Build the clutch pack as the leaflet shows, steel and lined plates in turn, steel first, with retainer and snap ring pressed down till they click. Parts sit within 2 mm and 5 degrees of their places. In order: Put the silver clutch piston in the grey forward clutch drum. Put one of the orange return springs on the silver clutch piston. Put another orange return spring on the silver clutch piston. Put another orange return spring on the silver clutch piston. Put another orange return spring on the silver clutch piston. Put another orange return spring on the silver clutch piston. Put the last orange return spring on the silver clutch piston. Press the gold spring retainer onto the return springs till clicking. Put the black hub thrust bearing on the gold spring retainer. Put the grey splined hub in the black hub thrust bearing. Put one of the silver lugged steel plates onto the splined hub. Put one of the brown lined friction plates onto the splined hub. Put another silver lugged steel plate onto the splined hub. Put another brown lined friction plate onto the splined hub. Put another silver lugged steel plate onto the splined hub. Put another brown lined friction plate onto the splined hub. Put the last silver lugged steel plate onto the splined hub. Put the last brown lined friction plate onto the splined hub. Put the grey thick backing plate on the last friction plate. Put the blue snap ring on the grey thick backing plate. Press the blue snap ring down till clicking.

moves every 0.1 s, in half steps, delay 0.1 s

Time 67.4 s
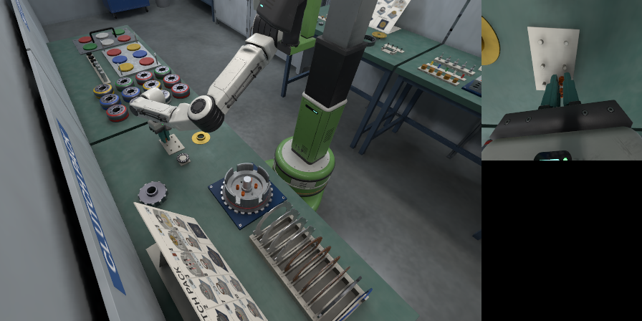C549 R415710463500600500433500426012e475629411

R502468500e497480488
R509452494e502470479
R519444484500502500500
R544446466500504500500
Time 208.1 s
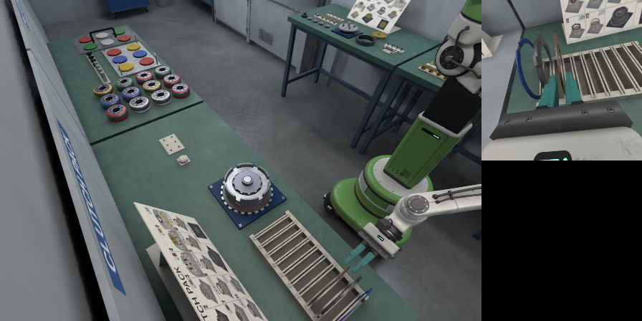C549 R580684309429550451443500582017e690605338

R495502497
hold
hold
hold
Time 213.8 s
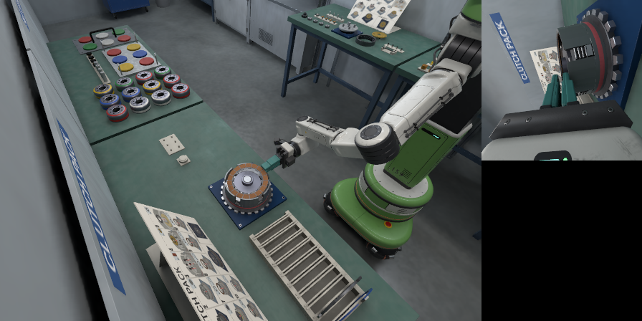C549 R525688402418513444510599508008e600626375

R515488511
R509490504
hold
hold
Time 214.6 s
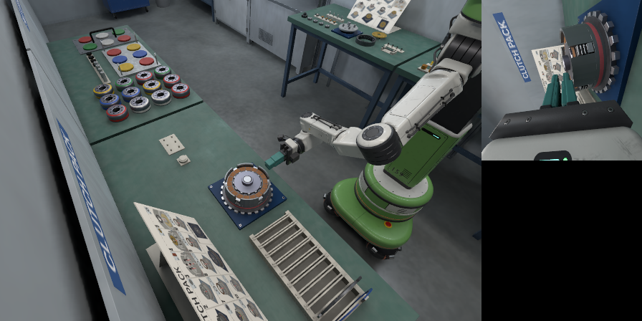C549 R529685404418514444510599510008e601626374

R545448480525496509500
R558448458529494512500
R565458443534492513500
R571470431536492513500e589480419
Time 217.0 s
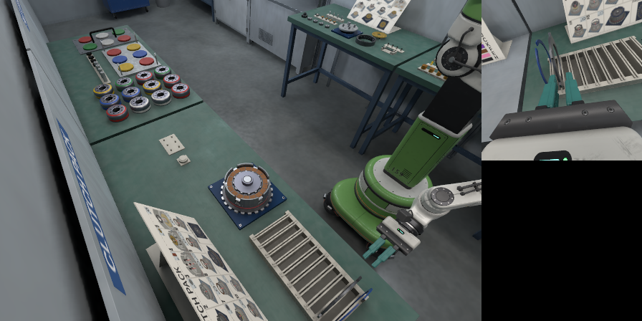C549 R591679308428549450445504583018e703600342

R479518472
R489508488
hold
hold
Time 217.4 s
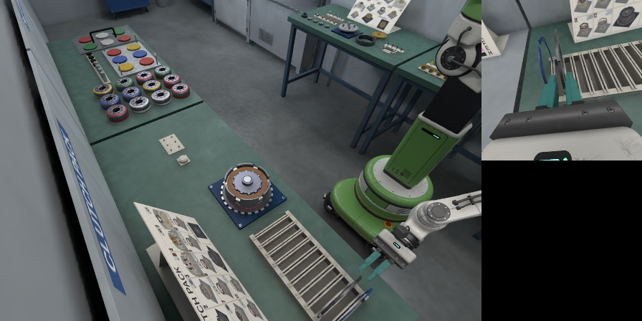C549 R588682303429550451443500582018e696602340

R500500502
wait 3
R496500499500498500500
R493502495
R491504496
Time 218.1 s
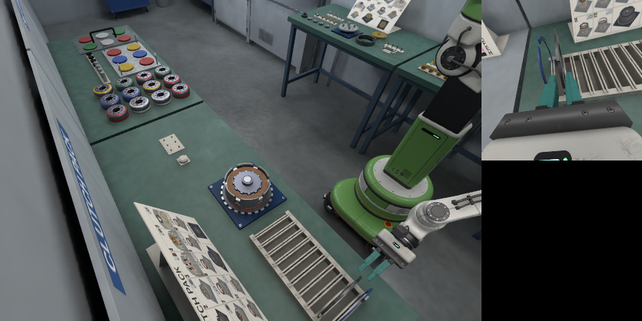C549 R588682303429550451443500582018e696602340

R493504495498500500500
R491504496
R492504493
R492504493
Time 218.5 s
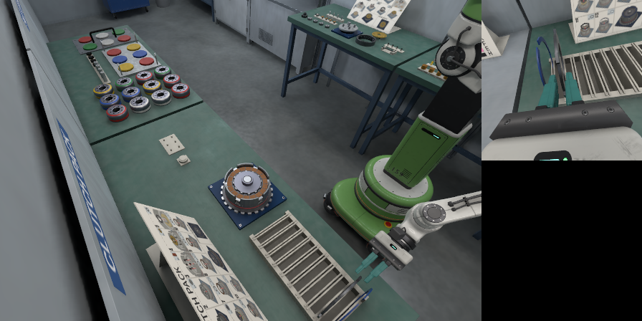C549 R586683302429550450443500582018e694603339

R493506495
R491506496
R493506495500500500482
R495504495
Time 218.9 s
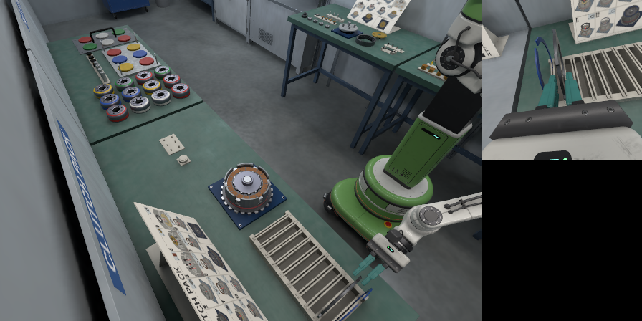C549 R584685301429550450443500582018e692604339

R496502499
hold
R498500500
hold
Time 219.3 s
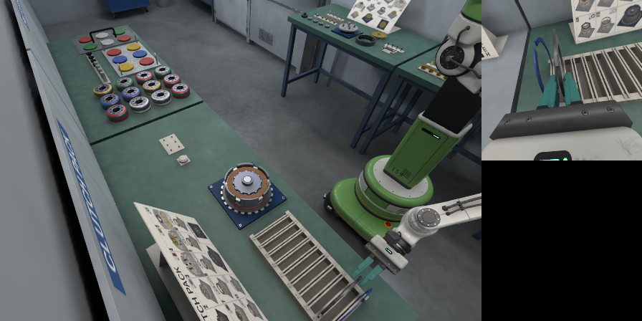C549 R583685300429550450443500582011e691605339

hold
hold
hold
Re505508503
Re514522509
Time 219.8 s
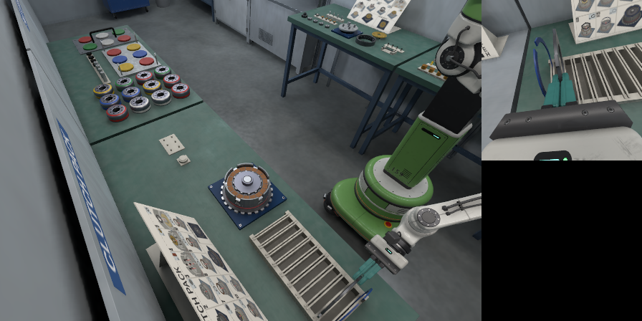C549 R583685300429550450443501582006e691605339

Re520532514
Re520536516
R500498500e518530515
R500486500e514514509
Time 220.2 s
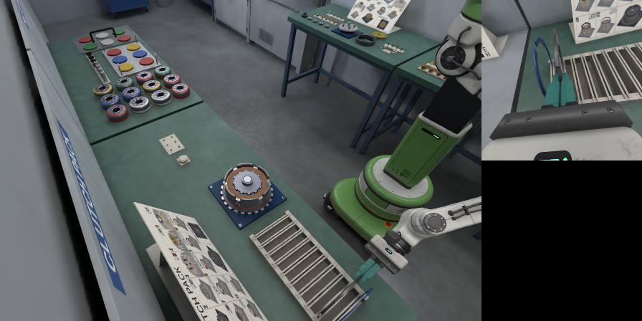C549 R583685300429550450443501582006e694610341

R500470500e513490501
R498446500e509468494
R498430502e513456493
R494418510490506500500
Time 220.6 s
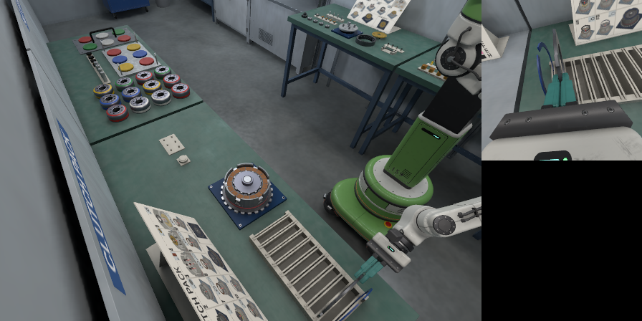C549 R583680300430551450443501582006e696608341

R486418521479512497500
R473428543472514494500
R461442564470516494500e494506499
R448456581468518493500e479526498
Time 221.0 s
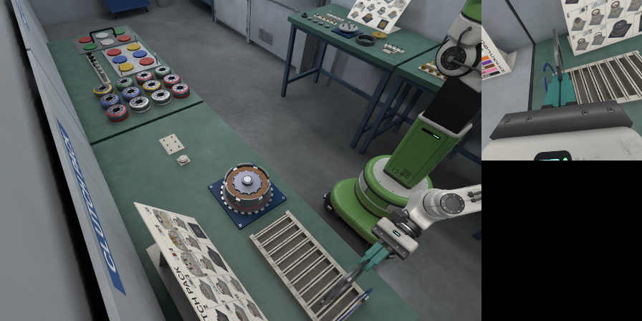C549 R580665304428548449448512585006e697598339

R446470588465518491500e464532496
R441480593465516491500e449536493
R441488595465516491500
R441494595465516489500
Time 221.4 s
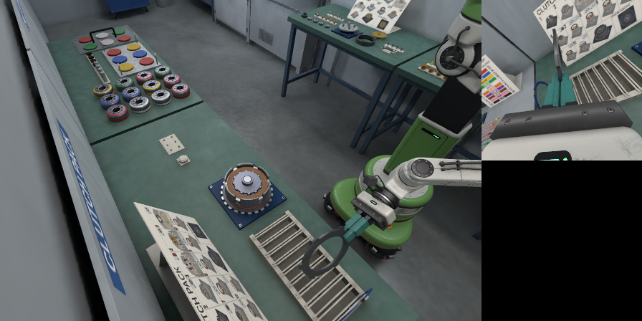C549 R569658322426541447460536584006e690603338

R443496595463516490500
R441500595463514490500e410536500
R442504597465514489500
R442506597465514489500
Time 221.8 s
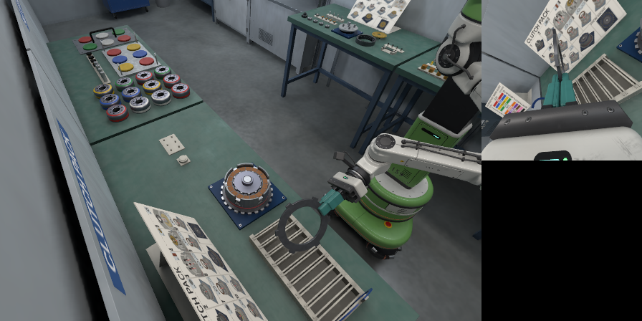C549 R557658341423534445473560576006e672609336

R443508595463514490500
R443510595463512490500
R443512595463510490500e389534535
R443514595463510490500
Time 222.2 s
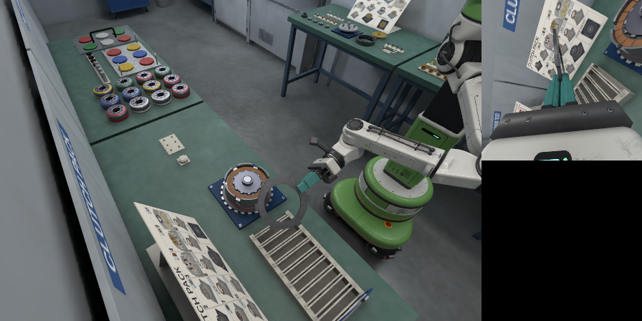C549 R545660361421527444485579560006e649614339

R445520592463510490500
R447524592463510490500
R446530590462508488500
R447538585462506488500
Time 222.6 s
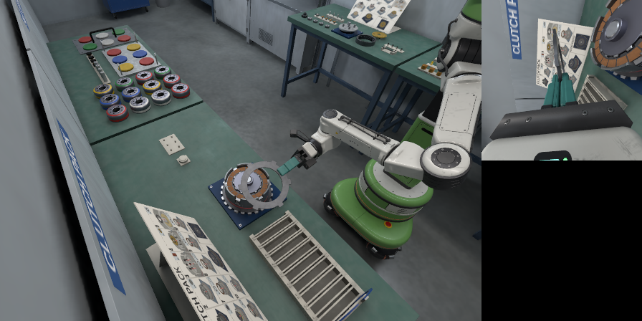C549 R533665380420520444496593538006e626620350

R452548580463506490500
R463562566467506491500
R474568549474506492500
R485558526483504496500e481536545
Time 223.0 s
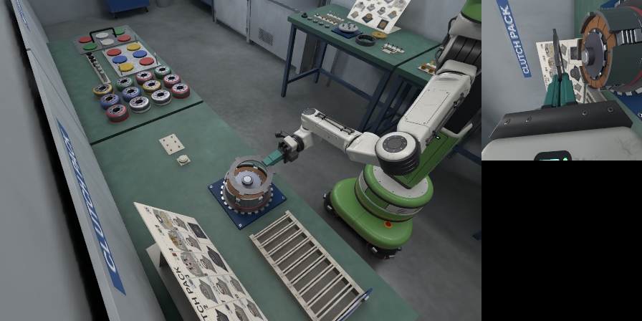C549 R523675396419513443506599513006e608625366

R494538510
R500518500
hold
hold
